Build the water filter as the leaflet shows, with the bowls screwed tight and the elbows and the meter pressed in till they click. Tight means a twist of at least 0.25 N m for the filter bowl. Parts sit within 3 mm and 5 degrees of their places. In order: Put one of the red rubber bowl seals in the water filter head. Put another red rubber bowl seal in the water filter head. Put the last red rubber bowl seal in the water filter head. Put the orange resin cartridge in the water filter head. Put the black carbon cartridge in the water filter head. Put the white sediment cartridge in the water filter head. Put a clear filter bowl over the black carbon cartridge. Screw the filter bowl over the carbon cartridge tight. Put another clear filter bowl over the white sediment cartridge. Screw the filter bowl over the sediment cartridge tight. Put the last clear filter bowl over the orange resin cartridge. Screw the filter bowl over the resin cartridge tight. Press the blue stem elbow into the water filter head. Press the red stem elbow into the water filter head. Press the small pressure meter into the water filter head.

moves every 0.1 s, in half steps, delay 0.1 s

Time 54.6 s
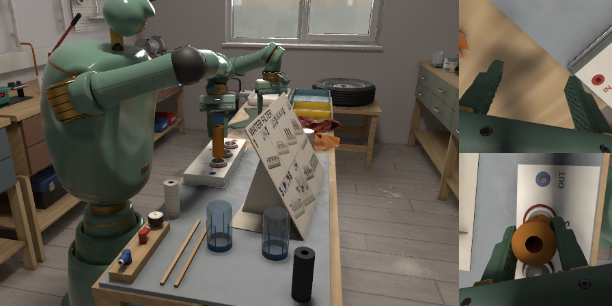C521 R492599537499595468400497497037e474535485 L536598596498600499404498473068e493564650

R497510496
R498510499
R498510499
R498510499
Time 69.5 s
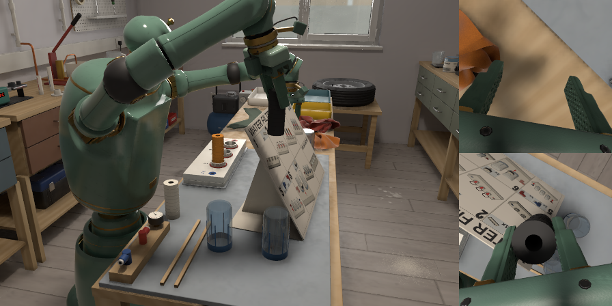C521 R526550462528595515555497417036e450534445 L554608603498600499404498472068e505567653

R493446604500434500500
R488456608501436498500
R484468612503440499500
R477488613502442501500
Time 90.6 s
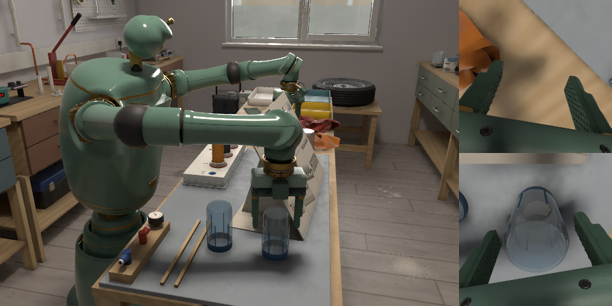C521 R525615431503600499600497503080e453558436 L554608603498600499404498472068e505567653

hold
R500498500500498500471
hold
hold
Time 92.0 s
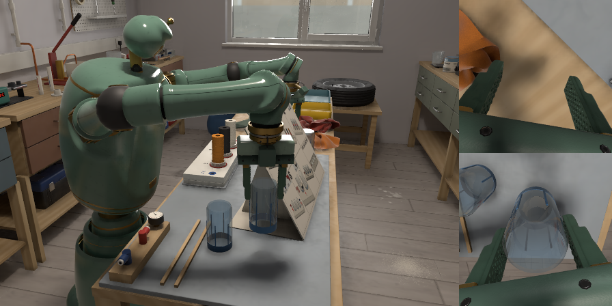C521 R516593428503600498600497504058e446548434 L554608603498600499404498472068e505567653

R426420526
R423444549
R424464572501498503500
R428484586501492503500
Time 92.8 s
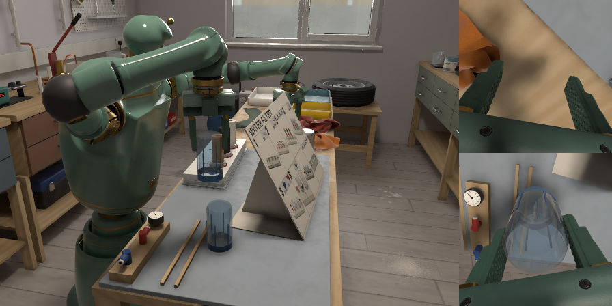C521 R485577458504600498597497523058e423542428 L554608603498600499404498472068e505567653

R469494611501454503500
R491492616501450503500
R506488618502446501500
R519486615503444499500
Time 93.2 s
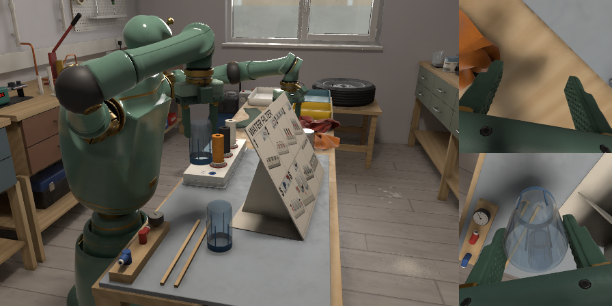C521 R482576478503600498586498552058e429538431 L554608603498600499404498472068e505567653

R524484614503444499500
R527484613502444501500
R526486615502442501500e569466574
R522488617502444501500
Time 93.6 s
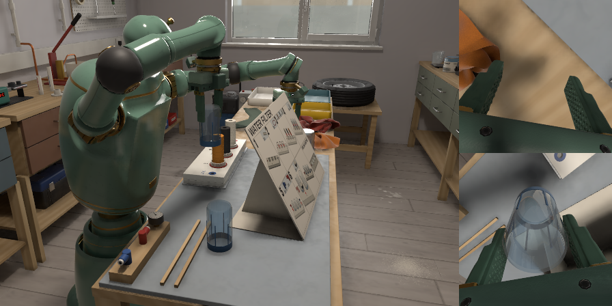C521 R489572506503600500552499585058e448529448 L554608603498600499404498472068e505567653

R518488617503446499500
R518490617503450499500
R518492617503454499500
R517494619503458499500
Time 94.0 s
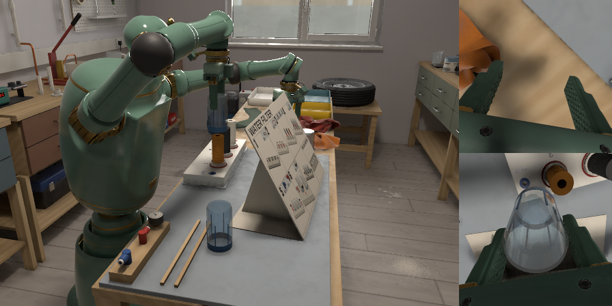C521 R493570531502600502518498598058e461525467 L554608603498600499404498472068e505567653

R512498614503464499500
R508508610501472498500
R508518598501482498500
R507530566
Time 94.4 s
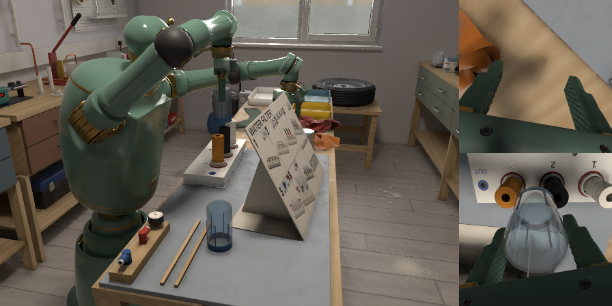C521 R496571552502600502498498600058e467524483 L554608603498600499404498472068e505567653

R505534532
R502524513
hold
hold
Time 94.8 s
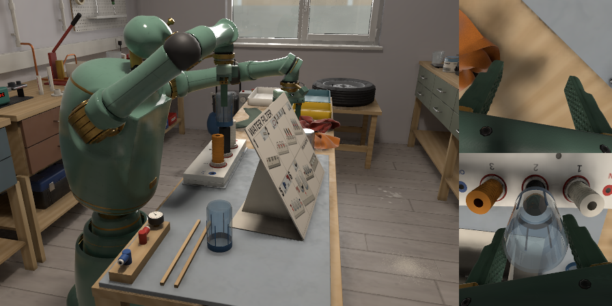C521 R497577558502600503497498600058e471527491 L554608602498600499404498473068e505567653

hold
R499522497
R500548496
R499564497
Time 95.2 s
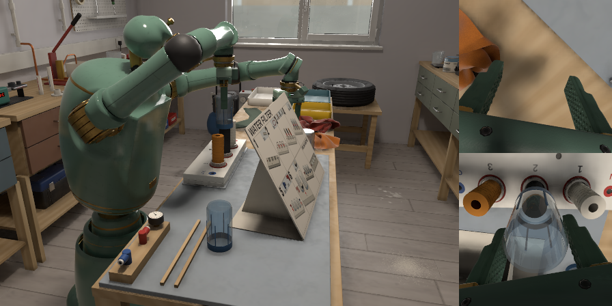C521 R497580558502600503496498600058e471528491 L554608603498600499404498472068e505567653

R500570500
R499572502
R497568501
R497552501
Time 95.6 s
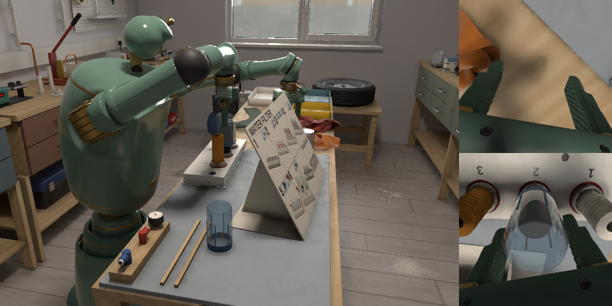C521 R497596558502600502497498600058e476536489 L554608603498600499404498472068e505567653

R496536500500502500500
R498516499500514500500
R498504499500530500500
R498504499500548500500
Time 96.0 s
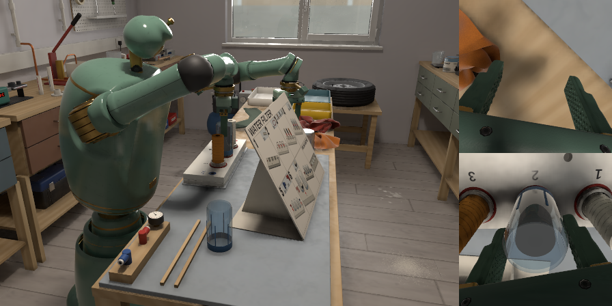C521 R497602558502600502504498600058e478540489 L554608603498600499404498472068e505567653

R498504499500564500500
R496504498500584500500
R496504498500604500500
R496504498500612500500
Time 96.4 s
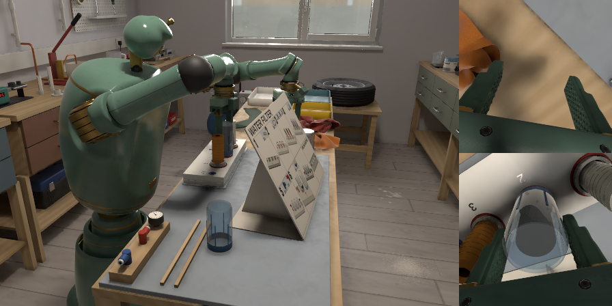C521 R496602558503600500563498578058e479541489 L554609603498600499404498472068e505567653

R496504498500614500500
R496504498500614500500
R496504498500614500500
R496504498500612500500
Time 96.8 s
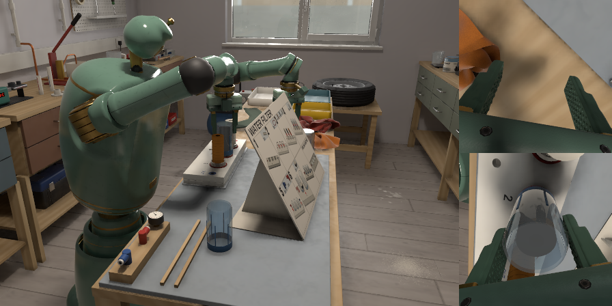C521 R495602558503600498600498503058e479542489 L554608603498600499404498472068e505567653

R496504498500614500500
R496504498500614500500
R496504498500614500500
R496504498500614500500e507520492
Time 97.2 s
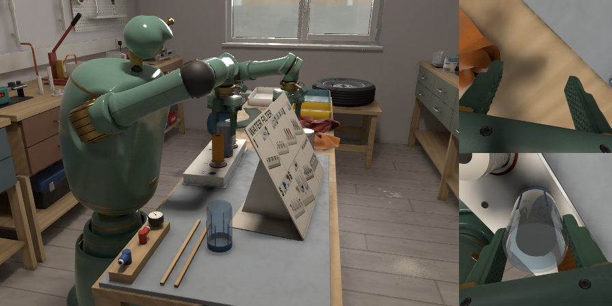C521 R495602558500600497568498427058e480544488 L554608603498600499404498472068e505567653

R496504498500614500500
R496504498500614500500
R496504498500614500500
R496504498499614502500
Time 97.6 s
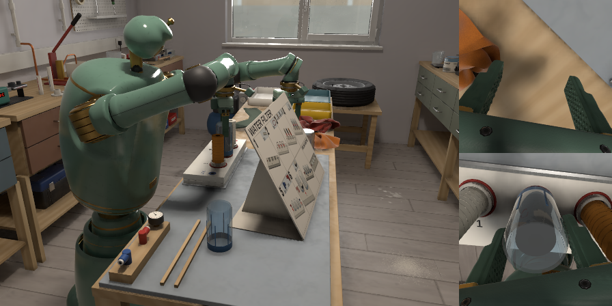C521 R495602559498600498490498401058e481547488 L554608603498600499404498472068e505567653

R496504498499612502500
R496506498500614500500
R496506498500614500500
R496506498500614500500
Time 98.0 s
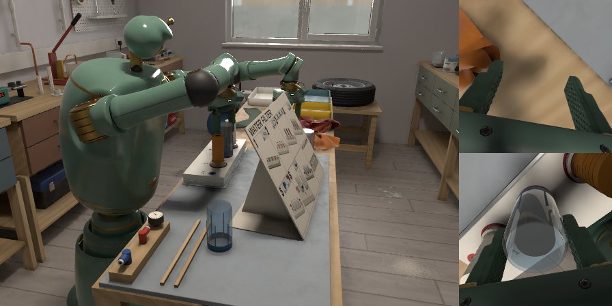C521 R496602560497600500419498442058e482550487 L554608603498600499404498472068e505567653

R496506498500612500500
R496504498500614500500e508530498
R496504498502606501500
R496504498502568501500
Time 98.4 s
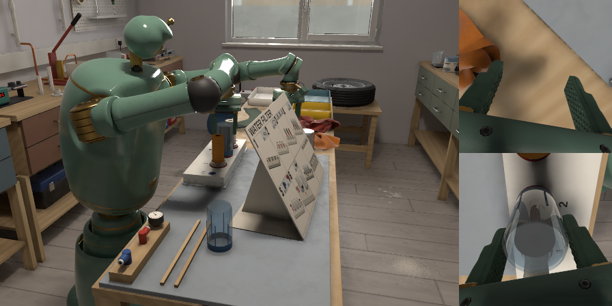C521 R497602560498600503402498520058e483555487 L554609603498600499404498472068e505567653

hold
hold
hold
R498498499500500500500
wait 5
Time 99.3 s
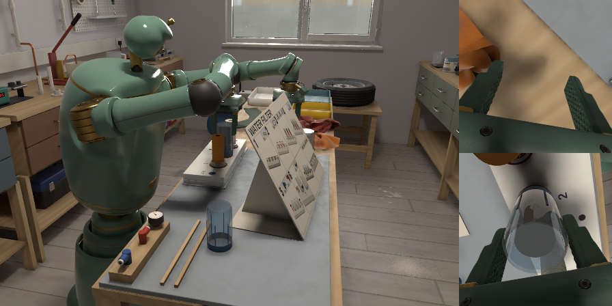C521 R497602559499600503405498530058e483555487 L554608603498600499404498472068e505567653

hold
hold
R498498499500500500514
R498498499500500500509
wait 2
R499500502
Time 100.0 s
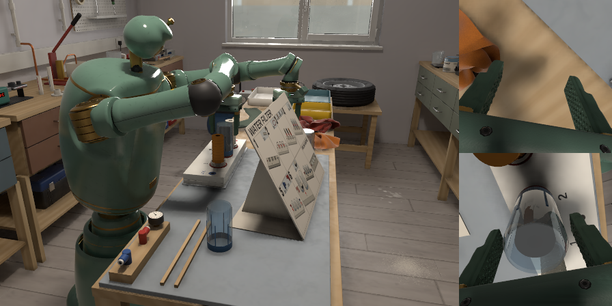C521 R497602559499600503405498530072e483555487 L554608603498600499404498472068e505567653

R499500502500500500505
hold
hold
R498500499500490500500
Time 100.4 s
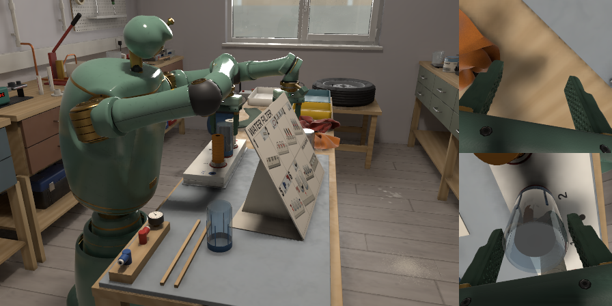C521 R497602560499600503405498530067e483555488 L554608603498600499404498472068e505567653

R496502498499446502500
R496504498500404500500
R498502499500386500500
R498500499500382500500
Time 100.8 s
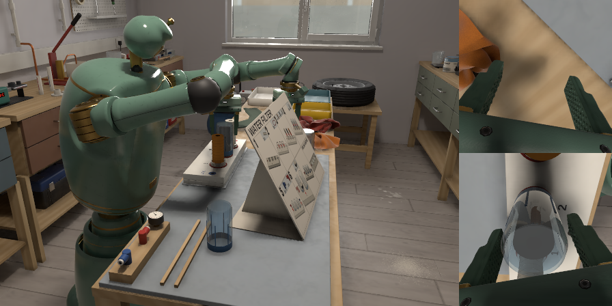C521 R496603560497600501404497471067e483552487 L554608603498600499404498472068e505567653

R500498500500382500500
R500498500501384498500
R497498501500382500500
R497498501500382500500
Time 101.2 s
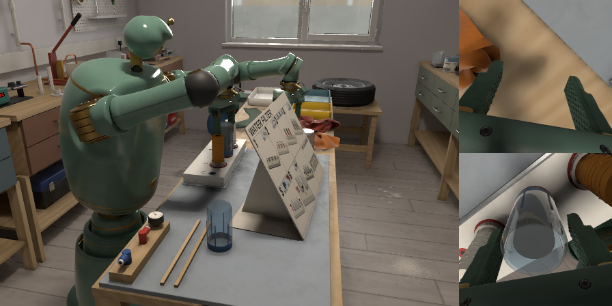C521 R495603559497600499452498412067e482549487 L554608603498600499404498472068e505567653

R499498502502382501500
R500498500502382501500
R498498499501384498500
R498498499501384498500
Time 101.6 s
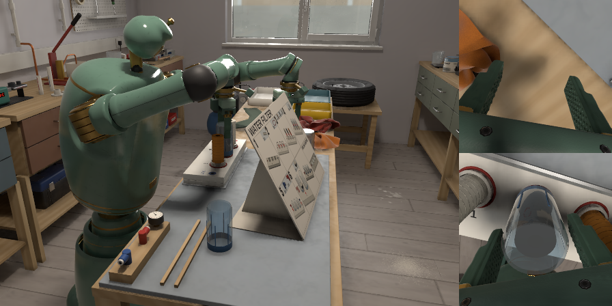C521 R494603559499600497549498413067e480545488 L554608603498600499404498472068e505567653

R500498500500384500500
R500500500500384500500
R497500501500382500500
R498498499502382501500
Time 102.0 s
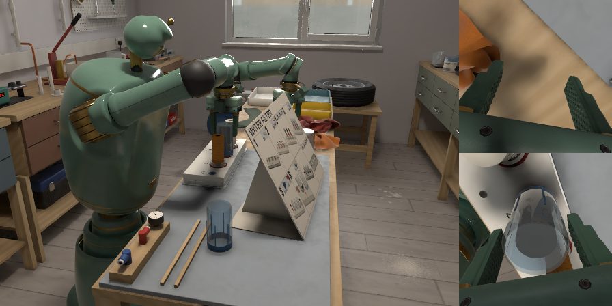C521 R495603558502600497599498483067e479543488 L554608603498600499404498472068e505567653

R498498499502384501500
R500498500500382500500
R500498500501382498500
R497498501500382500500
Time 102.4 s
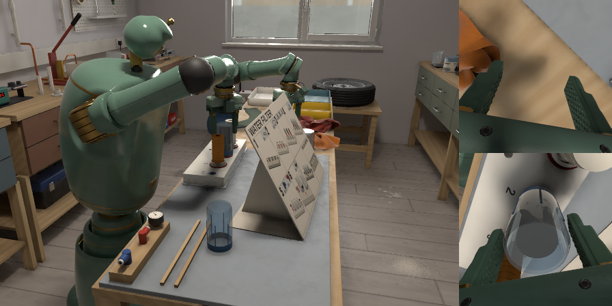C521 R496603557503600500582498557067e479541488 L554608603498600499404498472068e505567653

R497500501500384500500
R499500502500394500485
R498498499500436500500
R498498499500480500500
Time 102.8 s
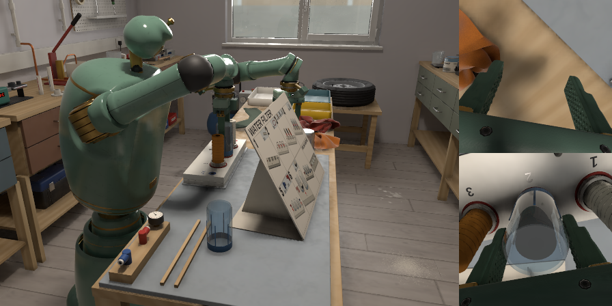C521 R497603558502600502514498599057e478540489 L554608603498600499404498472068e505567653

hold
R498498499500512500500
R498498499500554500500e504508497
R498500499500598500500
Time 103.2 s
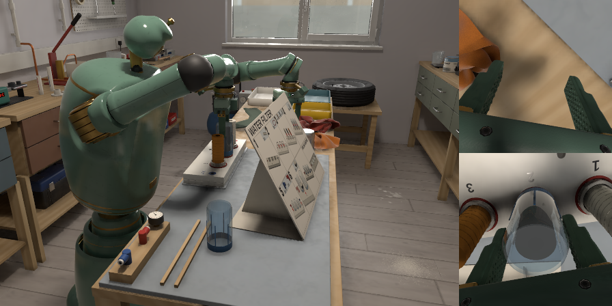C521 R497603558502600502521498598057e478540489 L554608603498600499404498472068e505567653

R499500497500616500500
R499500497500618500500
R499500497500618500500
R499500497500616500500
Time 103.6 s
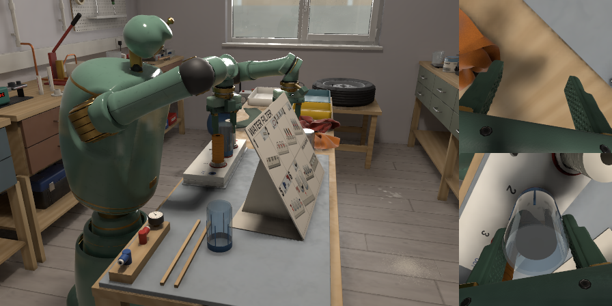C521 R496603558503600499592498538057e479542488 L554609603498600499404498472068e505567653

R497500496500618500500
R497500496500620500500
R497500496499618502500
R497500496499618502500
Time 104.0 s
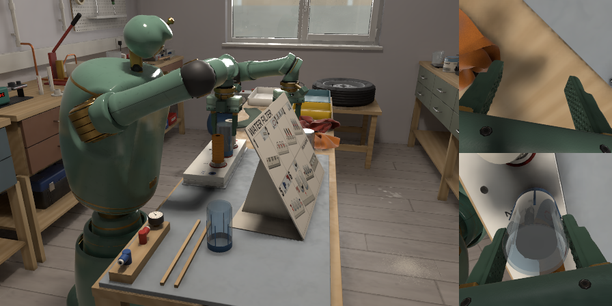C521 R495603558501600497588498453057e480544488 L554608603498600499404498472068e505567653

R497500496499618502500
R497500496500618500500e507518499
R496498498500618500500
R496498498499618502500
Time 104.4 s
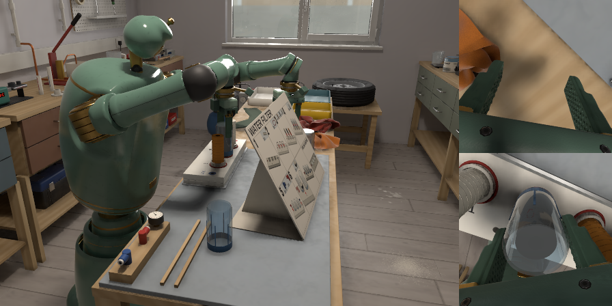C521 R495603559499600497530498404057e481546488 L554609603498600499404498472068e505567653

R495498497499618502500
R495498497500616500500
R496498498500618500500
R496498500500620500500
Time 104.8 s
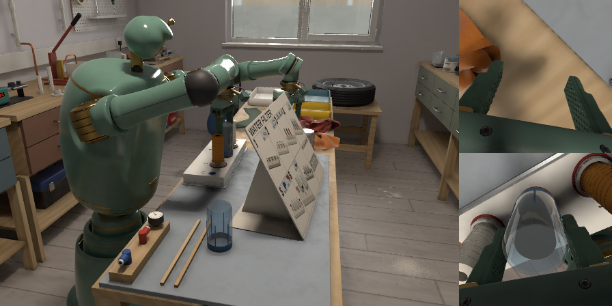C521 R496603560497600499435498424057e482550487 L554609603498600499404498472068e505567653

R496498500500618500500
R496498500500616500500
R496498500500616500500
R496498500500606500500e506522501
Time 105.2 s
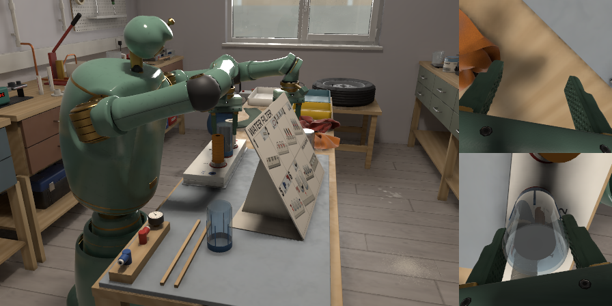C521 R496603559498600502400498503057e483553487 L554608603498600499404498472068e505567653

R496498500500564500500
hold
R497498501
R497498501502500501500
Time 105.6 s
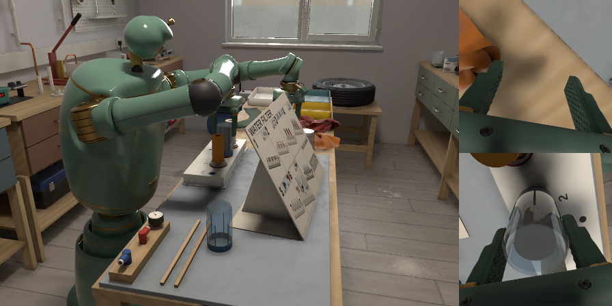C521 R497603559498600502405498531057e483555487 L554608603498600499404498472068e505567653

hold
R497498501500500500514
R497498501500500500510
hold
hold
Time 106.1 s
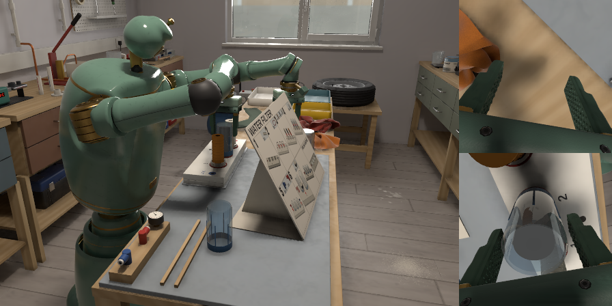C521 R496603559498600502405498531067e483555488 L554608603498600499404498472068e505567653

R498500499502488501500
R498500499502446501500
R498500499500404500500
R500498500500384500500
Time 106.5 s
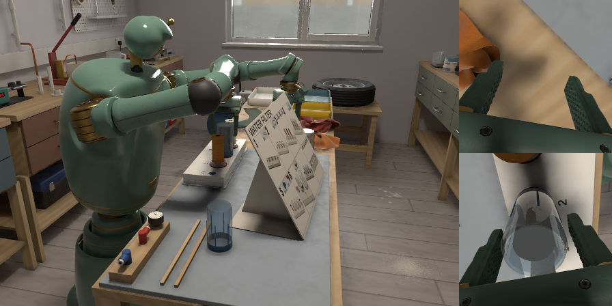C521 R496603559497600502400497504067e483554487 L554608603498600499404498472068e505567653

R499498502500380500500
R497498501500382500500
R498498499501382498500
R498498499501384498500
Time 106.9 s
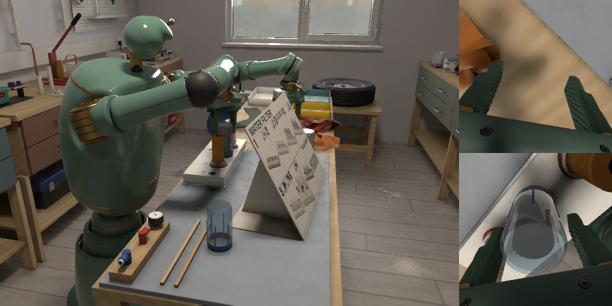C521 R495603560496600499434497425067e482550488 L554608603498600499404498472068e505567653

R498500499500382500500
R499498502500384500500
R500498500500384500500
R498498499502382501500
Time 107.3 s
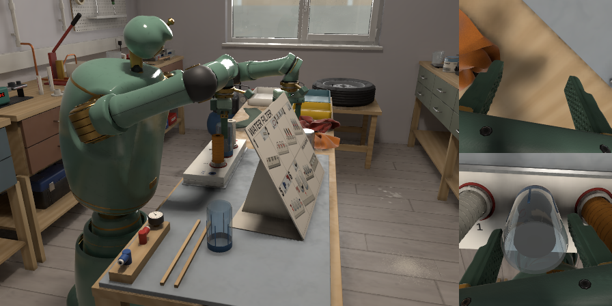C521 R494603559498600497517497402067e481546488 L554608603498600499404498472068e505567653

R498498499502382501500
R498500499501382498500
R499500502501382498500
R499498502500382500500
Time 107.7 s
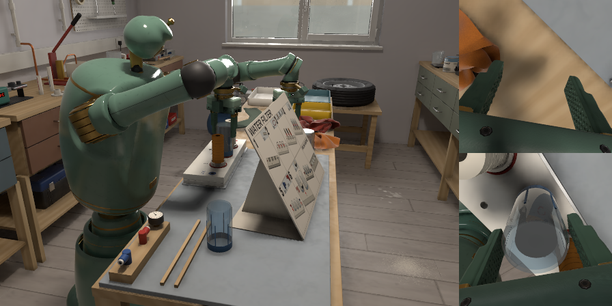C521 R494603558501600498592498462067e480543488 L554608603498600499404498472068e505567653

R500498500500382500500
R498500499500384500500
R498500499500382500500
R500498500500384500500
